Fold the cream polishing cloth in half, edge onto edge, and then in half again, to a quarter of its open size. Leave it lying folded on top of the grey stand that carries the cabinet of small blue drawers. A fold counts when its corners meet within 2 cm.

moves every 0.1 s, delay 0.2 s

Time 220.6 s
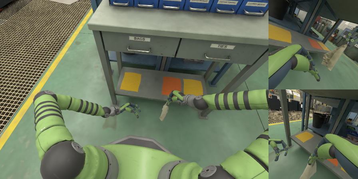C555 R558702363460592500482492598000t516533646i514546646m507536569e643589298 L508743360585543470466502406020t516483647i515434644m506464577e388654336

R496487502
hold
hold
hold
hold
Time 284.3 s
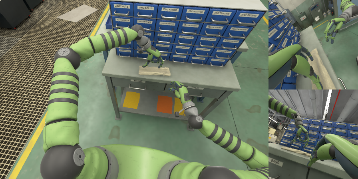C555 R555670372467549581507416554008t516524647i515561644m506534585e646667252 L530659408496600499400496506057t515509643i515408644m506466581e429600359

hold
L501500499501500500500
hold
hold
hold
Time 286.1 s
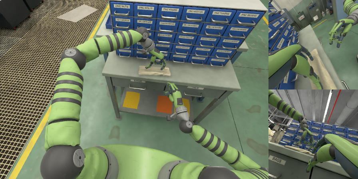C555 R551673371471546584507413549069t515493646i518593647m504560636e641675251 L533662408495600500400495507057t515509643i515408644m506466581e432600360

Rt500486496i503512497m502531504
Rt500494498m501515498
hold
Rt500502500i501509498m501493501
Rt500502500m501491501
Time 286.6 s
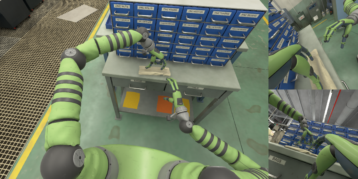C555 R551673371471546584507413549118t515473641i523611644m506610646e641675251 L533662408495600500400495507057t515509643i515408644m506466581e432600360

Ri501509497m502491501
Rt500502501i501509497m501491500
Ri501508497m499491500
Ri501508497m497491500
Rt500502501i500505497m497491499
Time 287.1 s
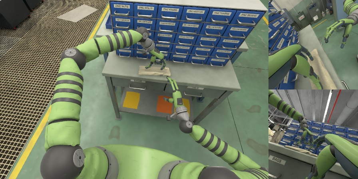C555 R551673371471546584507413549118t515476642i524625640m507594647e641675251 L533662408495600500400495507057t515509643i515408644m506466581e432600360

Ri500504497m498491499
Rm499491499
Rt500502501m500491499
Rm500492498
Rm500492498
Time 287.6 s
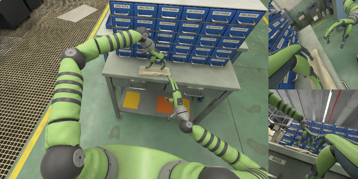C555 R551673371471546584507413549111t516479643i525631636m504578646e641675251 L533662408495600500400495507057t515509643i515408644m506466581e432600360

Rt501502501m500492498
Rm500492497
Rm500492497
Rt500502500m500492497 L499501500
Rm501492497 L499509501500500498500e499513502
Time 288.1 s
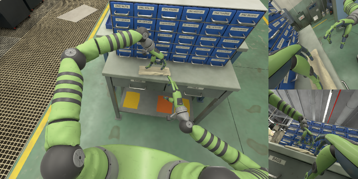C555 R551673371471546584507413549102t517481644i525631636m504566641e641675251 L533662408495600500400495507057t515509643i515408644m506466581e432600360

Rt500502501m501492497 L499518502500500497500
Rt500502501m500493497 L499523502500500496500
Rm500493496 L500522502
Rm500493496 L500514501500500498500
Rt500502501m500493496
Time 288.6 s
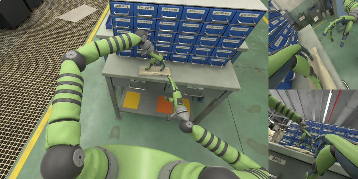C555 R547676377472546584507413549093t517484645i525631636m505554636e636679257 L530672415499600500400498508057t515509643i515409643m506466581e427610368

Rm500493495
Rt500502500m500493495
Rt500502500m500494495
Rm500494495 Li500498501
Rt501505501m500494495 L498506499500498502500t499500500i499497501
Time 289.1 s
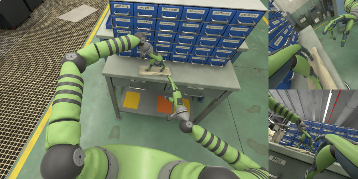C555 R551673371471545584507413549085t517487645i525631636m505543628e641675252 L534668409500600500400500507057t516510643i515410643m506466581e431607361

Rt501505501m500494495 L498505499500491502500i500497501
Rt501505501m501494495 L498505499500484502500
Rt501506501m500495495 L498505500500478502500i500497501
Rt501507501m499495494 L498505499500475502500e493476496
Rt501507501m500495494 L498505500500474502500
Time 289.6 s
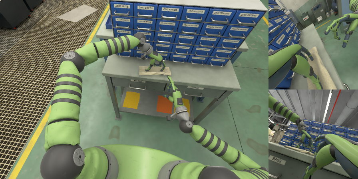C554 R547676378472545584507413549073t518494647i525631636m505534620e636679257 L530672416501600500400501493058t515510643i516407644m506466581e425608367

Rt501508501m500495494 L497505499500474502500i499500501
Rt501508500m500495494 L497505499500474502500
Rt500503500m500496494 L497505499499474502500i499499500
Rt500502501m501496494 L497505500499474502500t501496501i500504500m500500499
Rt500502501m501496494 L497505500499474503500t500491503i500509500m500500496e516465492
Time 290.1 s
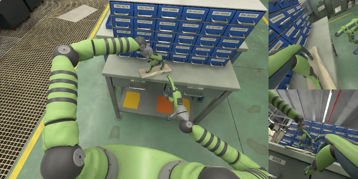C555 R551673371471545584507413549059t519505648i525631636m505527611e641675252 L534668409501600500407501462059t515510643i515406644m506466581e427592358

Rt500502501m500496494 L497505499499473503500t500487504i500514500e519467492
Rt500502500m500497494 L497505498499473502500t500490503i500511500m500500496e520469492
Rt500502501m500497494 L497506498499473502500i500506500m500500496
Rt500502500m500497494 L498506498500474501500t502493501i500502500m500500496
Rt500502501m500497494 L498506499500474501500t502495500m500500496
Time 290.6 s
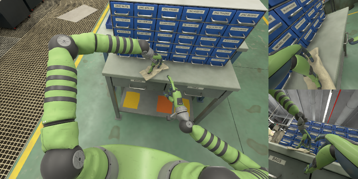C555 R551672371471545584507413549054t519507650i525631636m505521601e641675252 L533668409500600499426499433045t513502645i515418643m506466576e433579355

Rm500497494 L497506499500474501500i500500501m500499497
Rt500502501m500498494 L497505499500474500500m500500499
Rm500498494 L497505499500473500500t502497501i500500501m500500502
Rt500502501m500498494 L497506499500473500500m500501503
Rm500498494 L497506499500473501500m500501504e519499499
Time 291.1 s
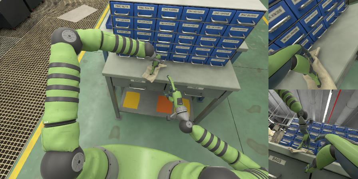C555 R551673371471545584507413549049t520510650i525631636m505517592e641675252 L533668409500600498452499412041t514498645i516420643m506465573e440572352

Rt500502500m500499494 L498506498500474501500
L497506499500476501500m500500503
Rt500502500m500501497 L498506498500483501500
Rt500502500m500501497 Lt500498500m500500502
Lm500501502
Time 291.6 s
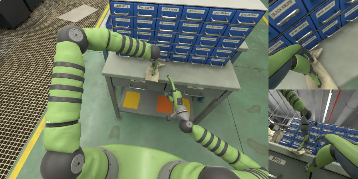C554 R547676378472545584507413549046t520513650i525631636m505516585e636679258 L529671416500600499483499402041t515499645i516420643m506466577e443574358

Rt500502500m500501497
Rt500502500
Rm500501497
Rt500502500m500501497
L497505499t501503500i500495501m500500502
Rt500502500m501501497 L497504499t501511499i499489501
Lt501514498i499486500m500500503
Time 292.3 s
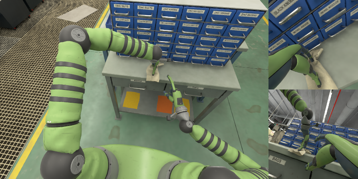C554 R547676378471545584507413549043t520516650i525631636m505518581e636679258 L529671416500600499484499401042t515500645i516419643m506466578e444574358

Rt500502500m500501497 L498503499t500512498i499486500
Rm500501497 Lt500508498i500489500
Rt500502500 Lt500503499i500492500
Rm500501497 Lt500500499
Rt500502500 Lt500499500i501497500
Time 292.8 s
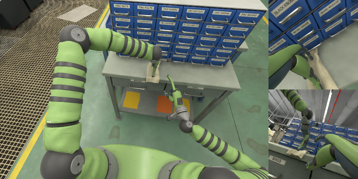C554 R547676378471546584507413549042t521519650i525631636m505520579e636679258 L529672416500600499485499401065t515514642i515403643m506466581e444574358

Rm500501497 Li501499501
Rt500502500m500501497 Lt500499501i501500501
Rm500502498 Li500500501
Rt500502500m500502498 L498503499t500494502i500507500m501500499
Lt500487505i500517500m501500496
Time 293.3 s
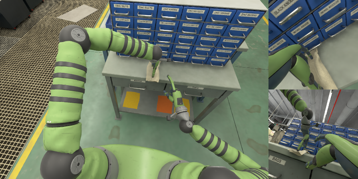C554 R547676378471545584507413549040t521521650i525631636m505521576e636679258 L529672416500600499485499401064t515512644i515401644m506466581e444574358

Rt500502501m500502498 Lt501477506i501526499
Rm500502498 Lt501477503i501521499m500500496
Rt500502500m500502498 Lt501482501i500509499m500500496
Rm500502498 Lt501489499m500500496
Rt501506500m500502498 Lt500493499i499497500m500500496
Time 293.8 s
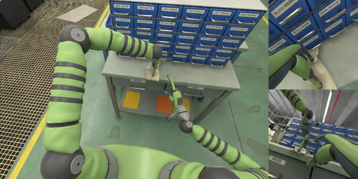C554 R547676378472545584507413549040t521523650i525631636m505525573e636679258 L529671416500600497485497401037t515498648i516428643m507466575e444574358

Rt501506500m500502498 Lt500492500i500500501m500500496
Rm500502498 Lt500491501i500502500m500500496
Rm500502498 L498500499503500500500t500493501i500501500m500500496
Rt500502500m500502498 L499495499506500499500t500494501i500501500m500499497
Rm500502498 L499490500509500499500t500495501i500499501m500500501
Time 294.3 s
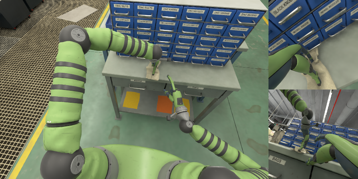C554 R547676378471545584507413549035t522529650i525631636m505528570e636679258 L529671416500600498485498401033t515494646i515428643m507465570e444574358

L500487501511500498500m500501503
Rt500502500 L501487502511500498500m500502504
L501492503510500498500t500504499i500498500m500501507
L501497504508501499500t500510498i500492500m500501506
Rt500502499 L501503504t500514497i500487500
